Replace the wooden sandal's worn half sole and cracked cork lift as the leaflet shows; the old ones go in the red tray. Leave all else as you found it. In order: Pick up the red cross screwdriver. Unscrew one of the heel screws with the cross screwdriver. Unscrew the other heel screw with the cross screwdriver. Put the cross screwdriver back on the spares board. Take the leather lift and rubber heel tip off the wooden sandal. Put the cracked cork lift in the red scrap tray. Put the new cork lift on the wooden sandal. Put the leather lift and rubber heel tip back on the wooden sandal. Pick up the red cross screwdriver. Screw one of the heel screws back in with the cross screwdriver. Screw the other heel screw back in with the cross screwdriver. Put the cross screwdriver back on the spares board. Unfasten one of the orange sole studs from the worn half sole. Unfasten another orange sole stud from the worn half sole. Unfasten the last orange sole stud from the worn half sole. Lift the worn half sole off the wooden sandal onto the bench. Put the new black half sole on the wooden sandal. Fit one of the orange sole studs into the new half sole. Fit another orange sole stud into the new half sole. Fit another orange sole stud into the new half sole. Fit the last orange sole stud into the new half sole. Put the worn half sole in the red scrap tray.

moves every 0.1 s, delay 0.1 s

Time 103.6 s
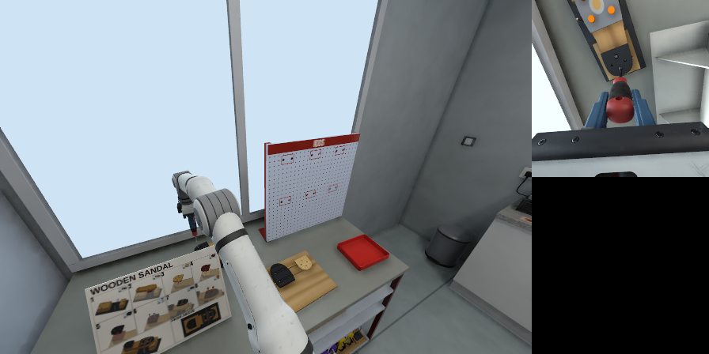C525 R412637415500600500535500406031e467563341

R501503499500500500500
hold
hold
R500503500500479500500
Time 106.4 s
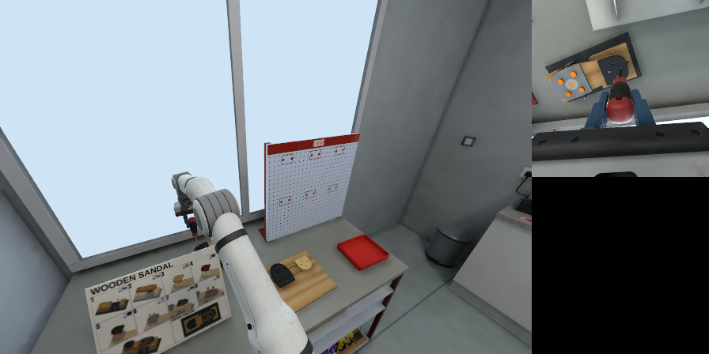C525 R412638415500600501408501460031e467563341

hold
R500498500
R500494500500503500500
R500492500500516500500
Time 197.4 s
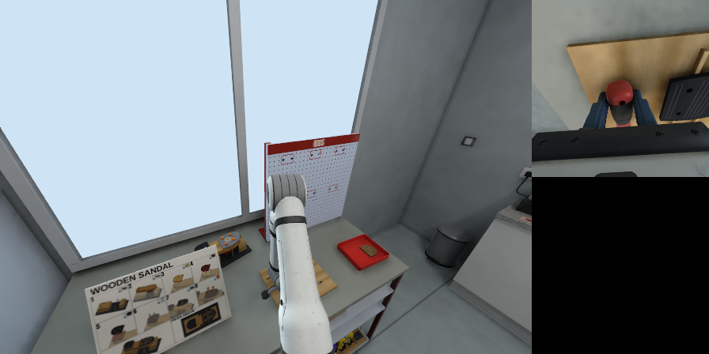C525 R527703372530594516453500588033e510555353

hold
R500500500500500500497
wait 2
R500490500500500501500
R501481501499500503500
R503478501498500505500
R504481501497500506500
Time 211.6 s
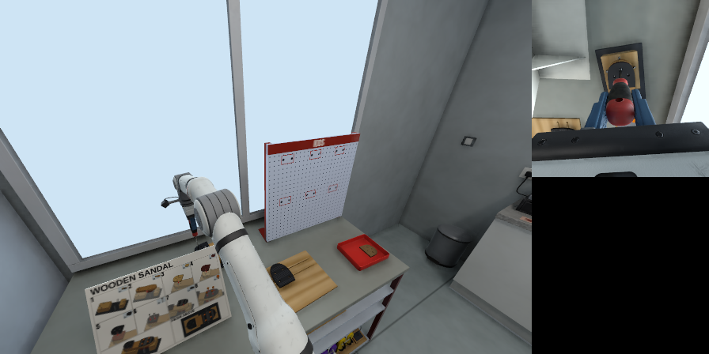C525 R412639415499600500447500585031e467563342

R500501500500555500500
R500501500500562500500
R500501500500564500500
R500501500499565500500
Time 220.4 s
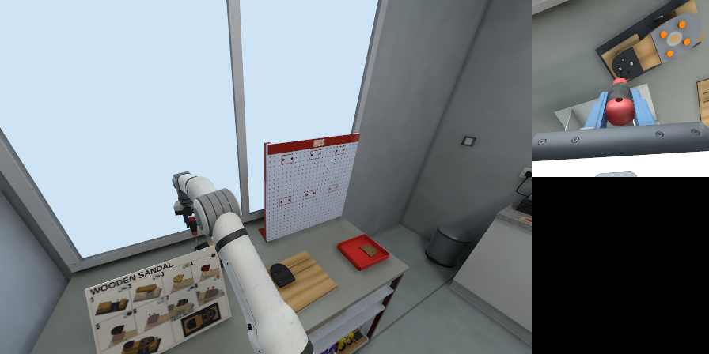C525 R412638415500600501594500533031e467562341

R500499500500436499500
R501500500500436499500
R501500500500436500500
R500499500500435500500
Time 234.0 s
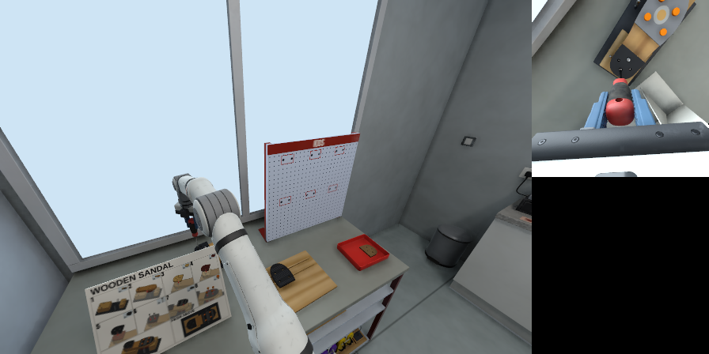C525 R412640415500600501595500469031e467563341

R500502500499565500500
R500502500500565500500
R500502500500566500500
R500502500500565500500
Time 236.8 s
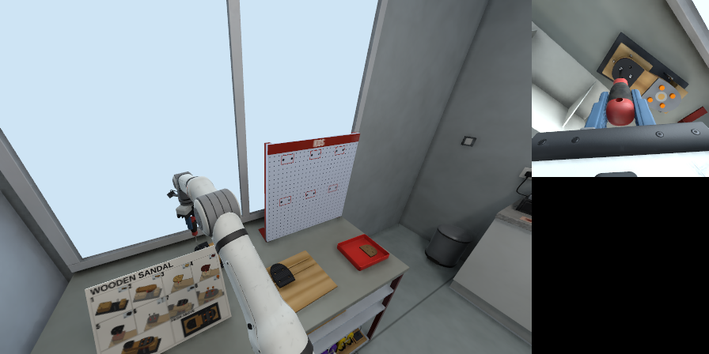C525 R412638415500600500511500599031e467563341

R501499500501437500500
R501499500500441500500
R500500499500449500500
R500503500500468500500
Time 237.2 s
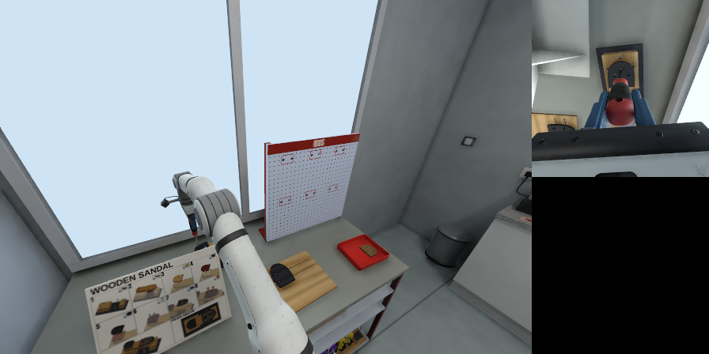C525 R412638415500600499433500574031e467563342

R500505500
R500506500500497500500
R500505500500503500500
R500503500500520500500
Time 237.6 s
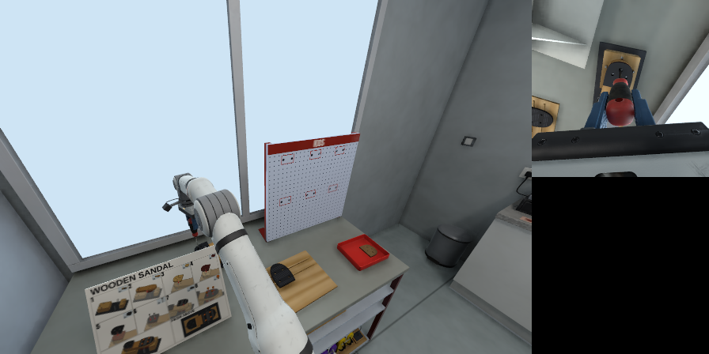C525 R412640415500600499419500559031e467563342

R500502500500539500500
R500502500500549500500
R500502500500552500500
R500502500500552500500
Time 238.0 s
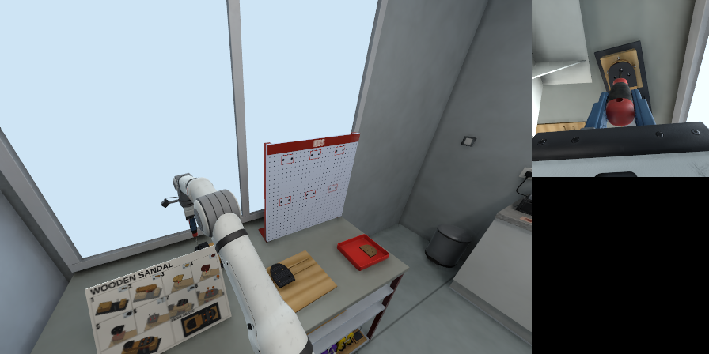C525 R412640415499600500459500591031e467563342

R500502500500552500500
R500502500500552500500
R501502500500553500500
R501502500500553500500
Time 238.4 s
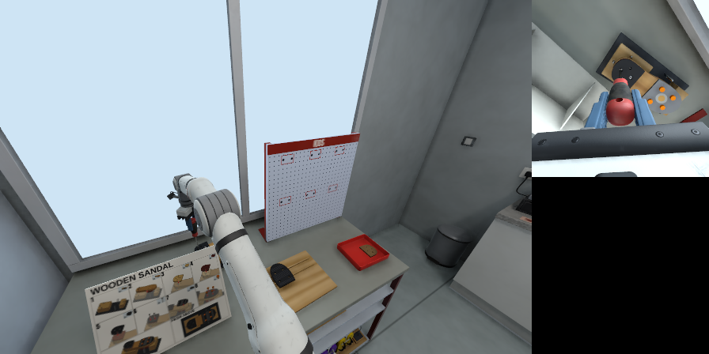C525 R412640415499600500529500596031e467563342

R501502500500552500500
R500502500499552500500
R500502500499552500500
R500502500500549500500
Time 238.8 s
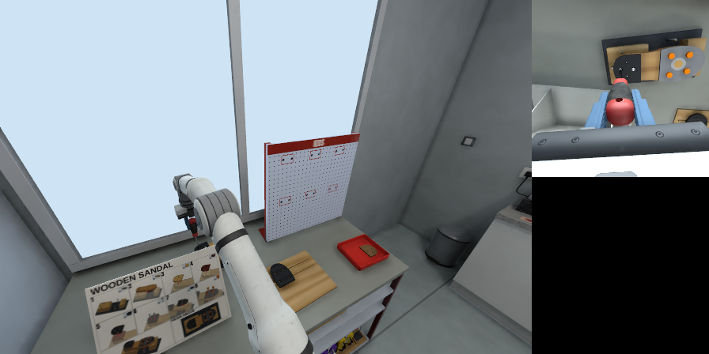C525 R412640415499600501585500553031e467562341

R500502500500545500500
R500502500500542500500
R500502500499540500500
R500502500500532500500
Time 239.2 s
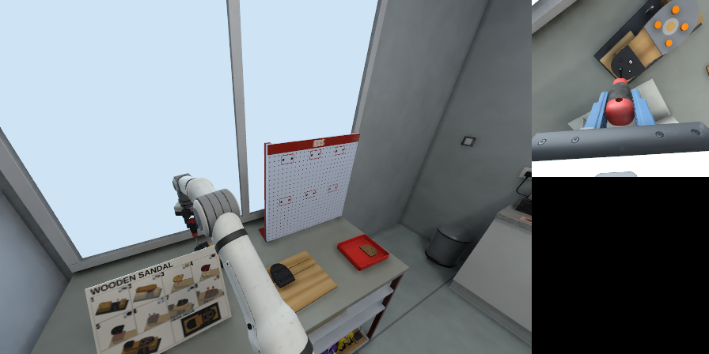C525 R412640415500600501600500495031e467563341

R500502500500523500500
R500500500500499500500
hold
R500500500500494500500
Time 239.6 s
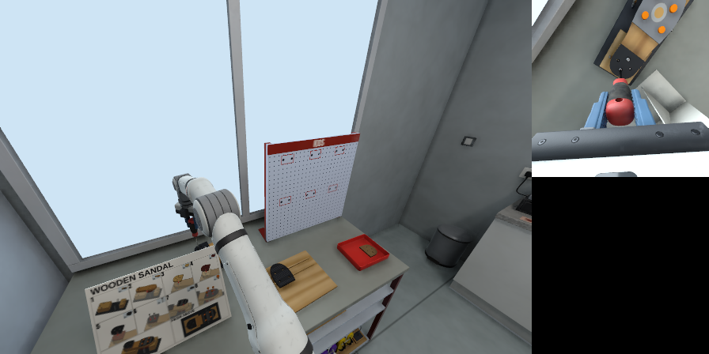C525 R412640415500600501598500479031e467563341

hold
hold
R500494500
R500489500
R500489500
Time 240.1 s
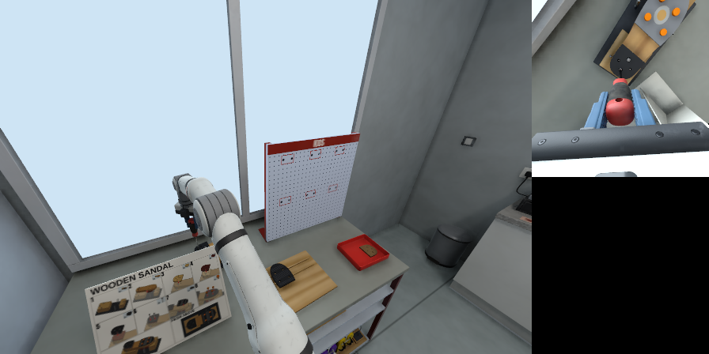C525 R412639415500600501598500480031e467563341

hold
hold
hold
R501496500500482500500
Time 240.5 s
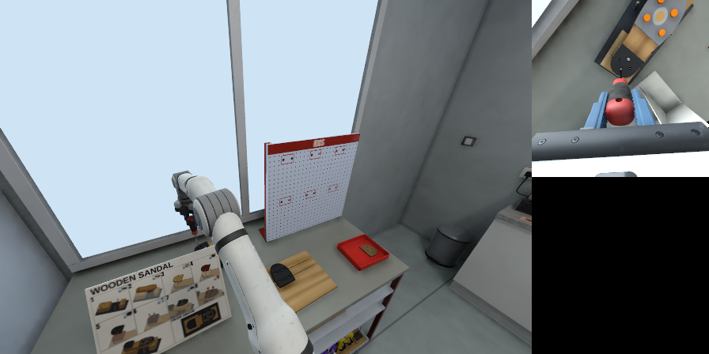C525 R412637415500600501598500480031e467562341

R502493500500462500500
R503492501500447500500
R504493502500441500500
R505493503500437500500
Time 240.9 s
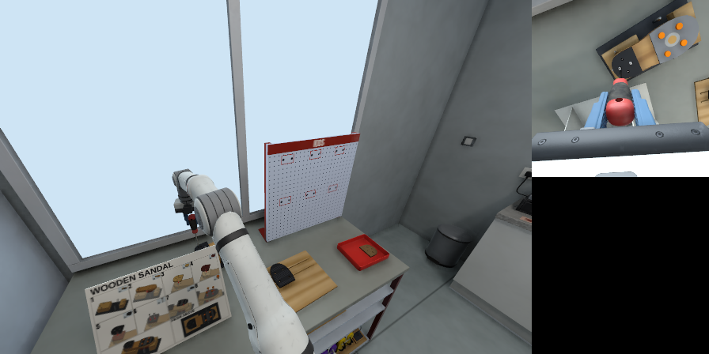C525 R413635415499600501594500533031e468562341

R506493503500436500500
R507494503501436500500
R507495503501436500500
R507495503501435499500
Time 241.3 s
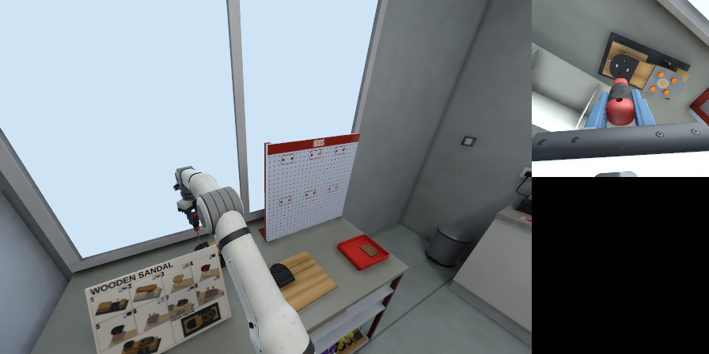C525 R415632417499600500534500594031e469561342

R506496503500435499500
R505496502500435499500
R505497502500437500500
R504498502500443500500
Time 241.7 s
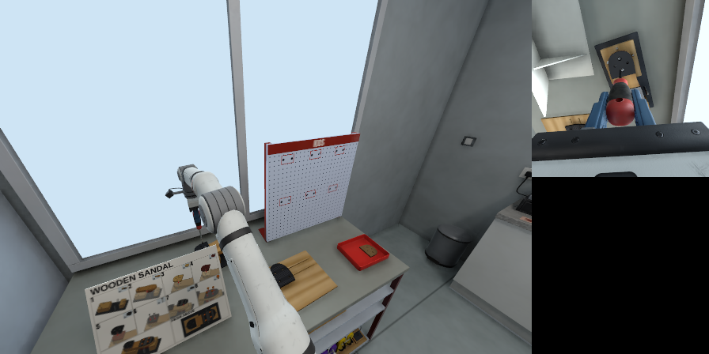C525 R417631418500600499447501585031e470561342

R503499501500452500500
R501499500500470500500
R500499500
hold
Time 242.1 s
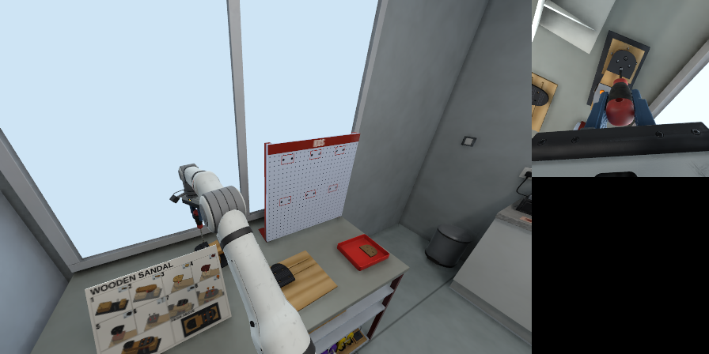C525 R418630418500600499410501543031e470561342

R500500500500500500500
hold
R501500500500502500500
R501501500500506500500
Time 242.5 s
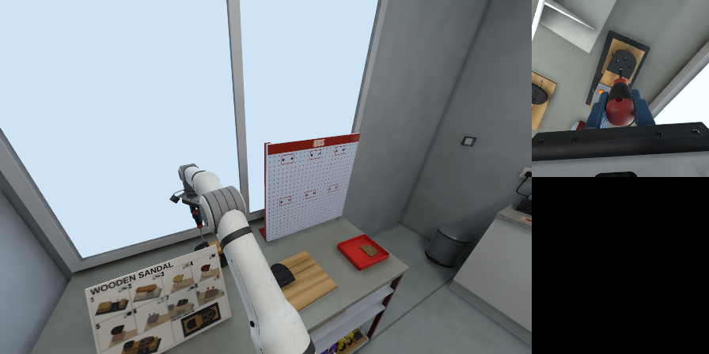C525 R418630418500600499410501543031e470561343

R501504501500513500500
R501507501500520500500
R501509501500527500500
R501510501500531500500
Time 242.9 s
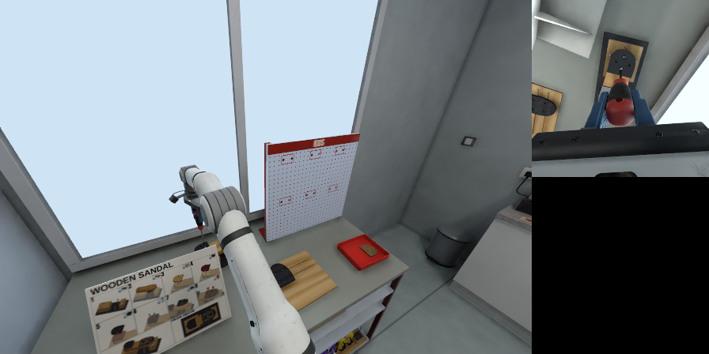C525 R418633419500600499421501561031e470562343

R501510502501530501500
R501509502501526501500
R501506501500520500500
R501504500500514500500
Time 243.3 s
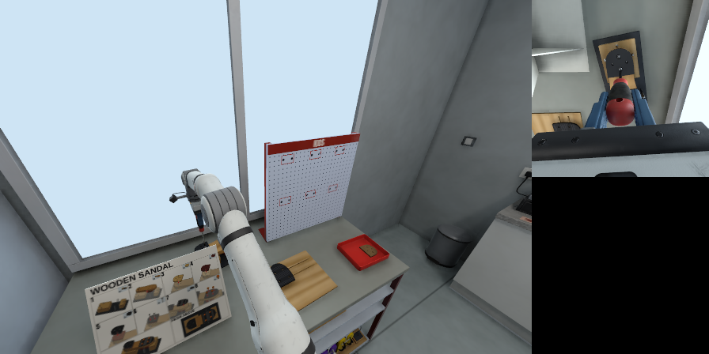C525 R419637419499600500450499587031e471562343

R500503500500508500500
R500503500
R500504500
R500505500
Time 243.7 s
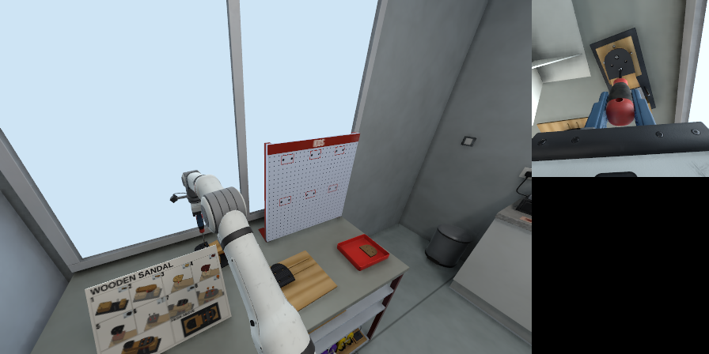C525 R419638420499600500459500591031e470562344

R501504500500511500500
R500503500500530500500
R500503500500548500500
R500503500500558500500
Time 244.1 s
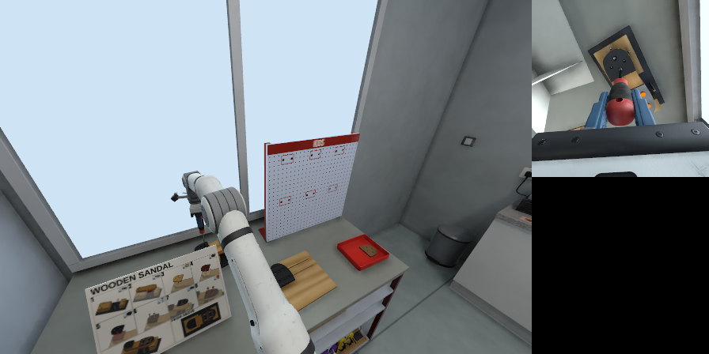C525 R419639420499600500484500599031e470563344

R500503500500563500500
R500503500499565500500
R500503500499565500500
R501503500500565500500
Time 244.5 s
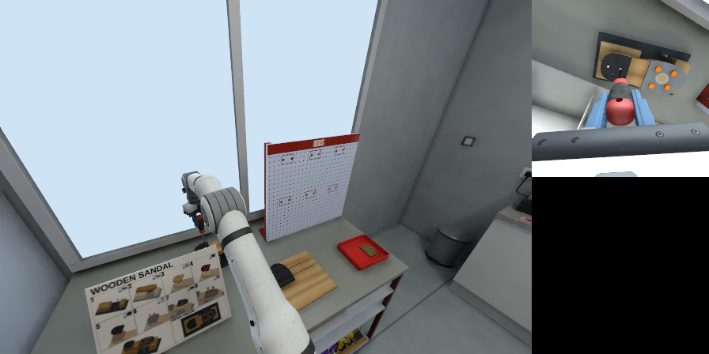C525 R419639420499600501565500576031e470562344

R501503500500565500500
R501503500499565500500
R500503500499565500500
R500503500500565500500
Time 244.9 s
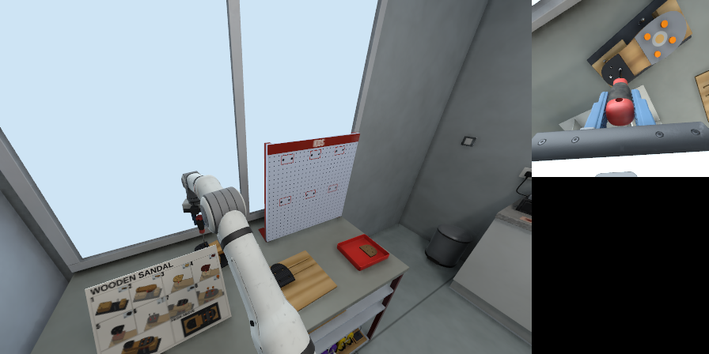C525 R419639420500600501600500496031e470562344

R500503499500565500500
R501503500499565500500
R501503500499565500500
R501503500499565500500
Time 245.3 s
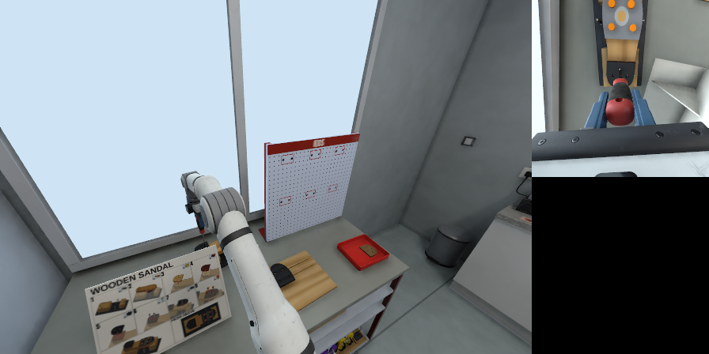C525 R419639420500600501559500420031e470563344

R500503499500565500500
R500503499500565500500
R500503499500562500500
R500503500499557500500
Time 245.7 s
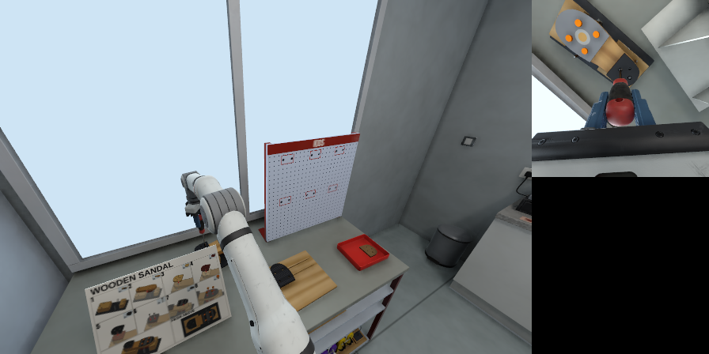C525 R419639420501600500474501403031e470563344

R501500500499542500500
R501495500
R500492499500493500500
R500493499500469500500
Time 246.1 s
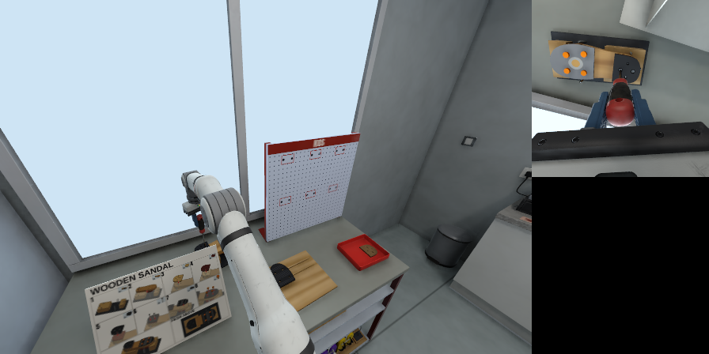C525 R419638420501600499434500425031e470563344

R500497500500452500500
R500500500500442500500
R500500500500437500500
R500499499500436500500
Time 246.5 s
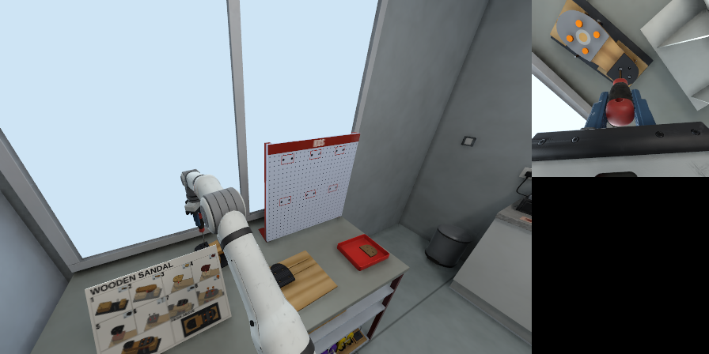C525 R419637419501600500496500400031e470563344

R500499500500436500500
R501499500500436500500
R501499500500436500500
R500499500501436500500
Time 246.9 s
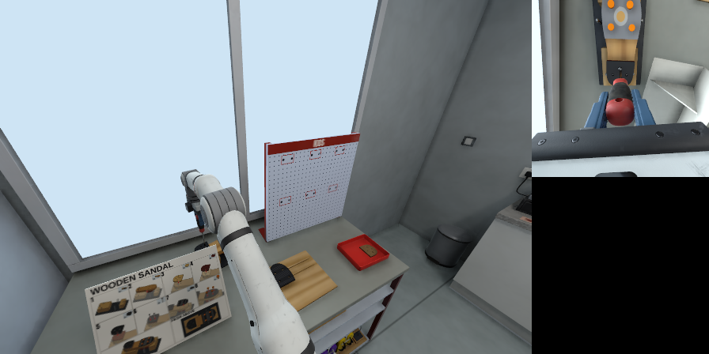C525 R419637420501600500575500434031e470562343

R500500500501435500500
R500499500500435500500
R500499500500436499500
R500500500500436499500
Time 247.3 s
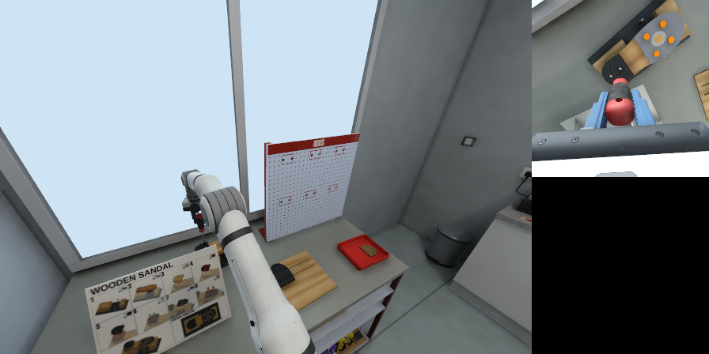C525 R419637420500600501598500518031e470562343

R500500499500435500500
R500499499500435500500
R500499500500436500500
R500499499501436500500
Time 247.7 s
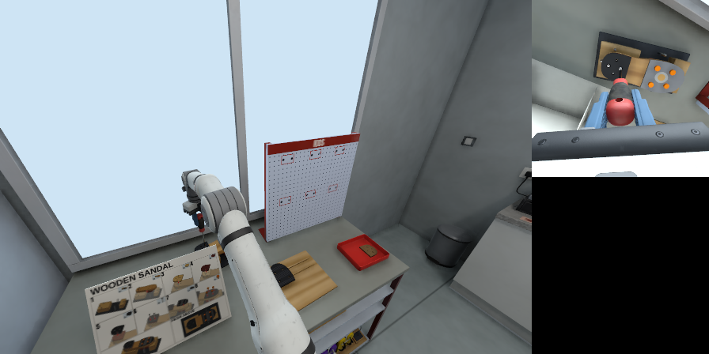C525 R419637420499600500547500588031e470562343

R500500499501436500500
R501499500501435500500
R500500500500438499500
R500500500500443499500
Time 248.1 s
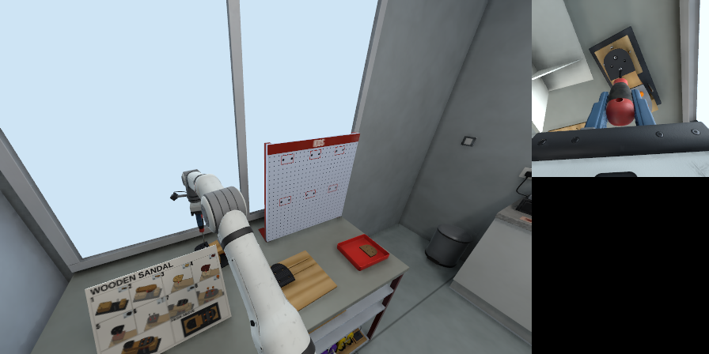C525 R419637420499600500460500592031e471562343

R500501499500458500500
R500504499500478500500
R500506500
R500506500
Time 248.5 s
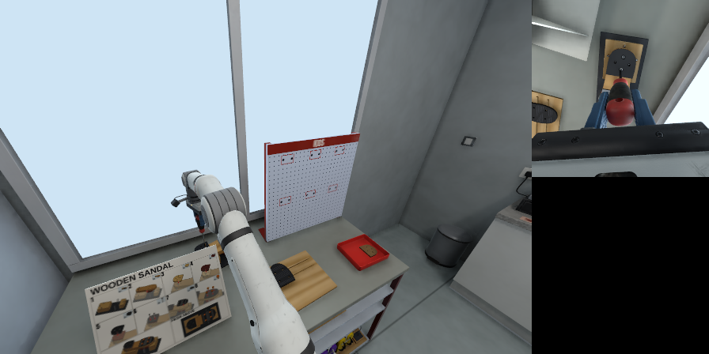C525 R419638419500600499422500562031e470563344

R500504500
hold
hold
R500502500500521500500
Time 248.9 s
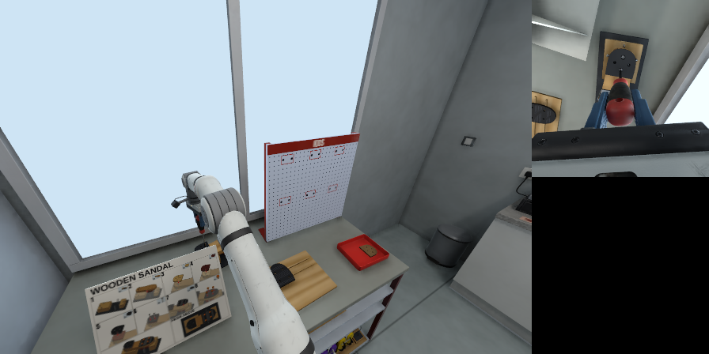C525 R419639420500600500422500562031e470563344

R500502500500543500500
R500502500500558500500
R500502500500562500500
R501502500500564500500
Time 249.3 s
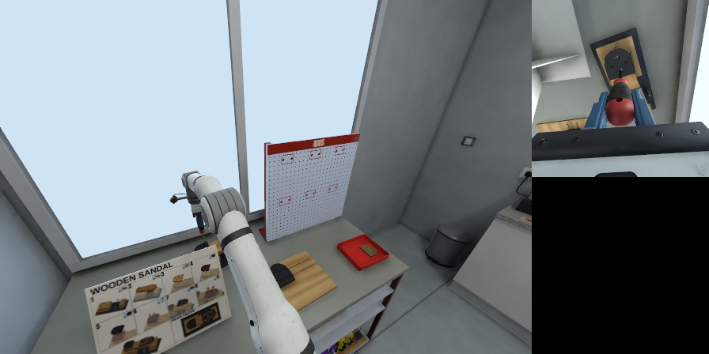C525 R419639420499600500469500595031e470563344

R501502500500565500500
R501502500500566500500
R500502500500566500500
R500502500500566500500
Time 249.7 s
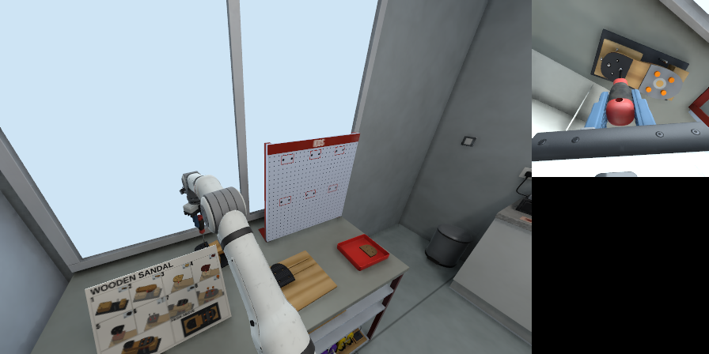C525 R419639420499600501555500584031e470562344

R501502500499565500500
R501502500499565501500
R501502500500565501500
R500502499500566500500
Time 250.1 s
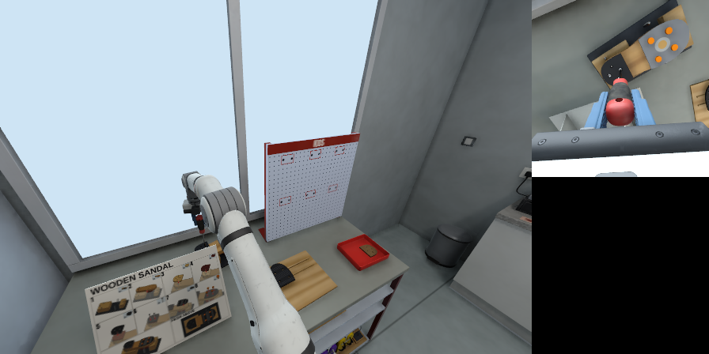C525 R419639420499600501600500509031e470562344

R500502500499566500500
R500502500499565500500
R501502500499565501500
R500502499500566500500
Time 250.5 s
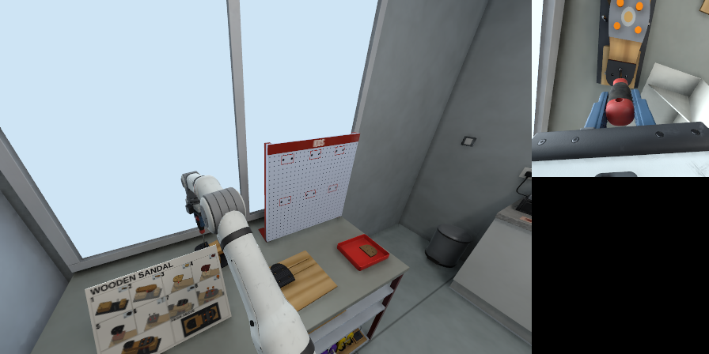C525 R419639420501600501569500428031e470563344

R500502499500566500500
R500502500499565500500
R501502500499564501500
R501502500500561501500
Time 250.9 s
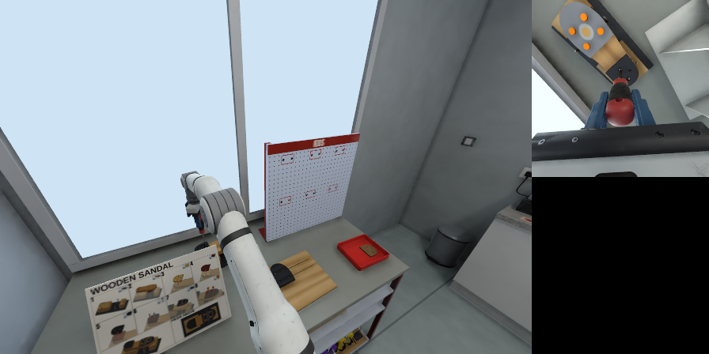C525 R419639420501600500487500401031e470563344

R500501499500554500500
R500497499500533500500
R500493500500508500500
R500492500500480500500
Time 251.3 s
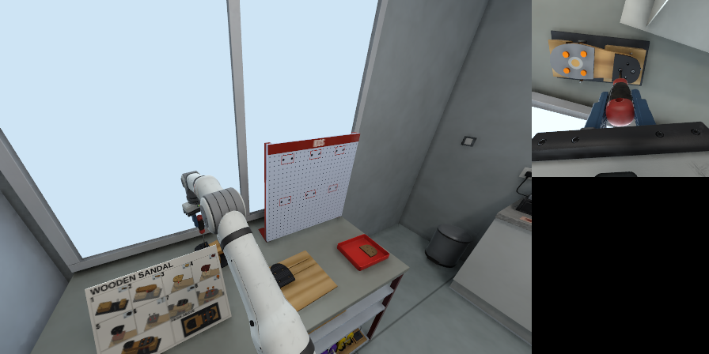C525 R419639419501600500433500426031e470563344

R500495500500460500500
R500499500500446500500
R500500500500439500500
R500499500500436500500
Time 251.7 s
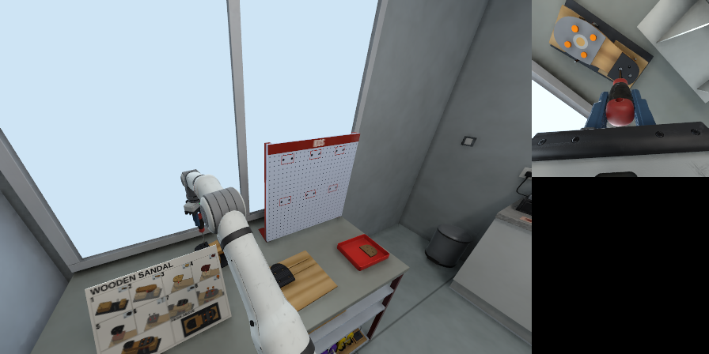C525 R419637419501600500485500401031e470563343

R500499500500436500500
R500500500500436500500
R501500499500436500500
R501499499500435500500
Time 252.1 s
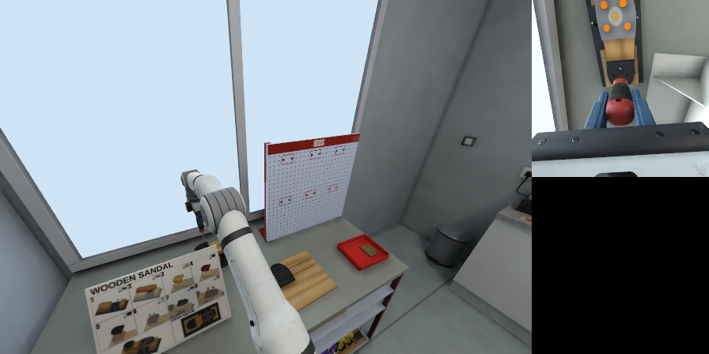C525 R419638420500600500567500426031e470562343

R500499500500435500500
R500499500501436499500
R500500500501436499500
R500499499500435500500
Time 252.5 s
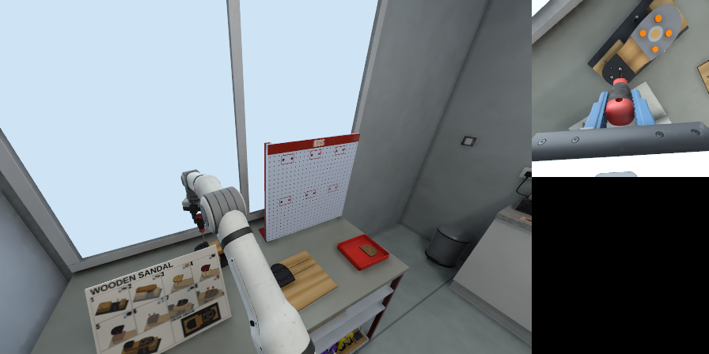C525 R419638420500600501600500507031e470562343

R500499499500435500500
R500500500500436500500
R500499500500436499500
R500500500500436499500
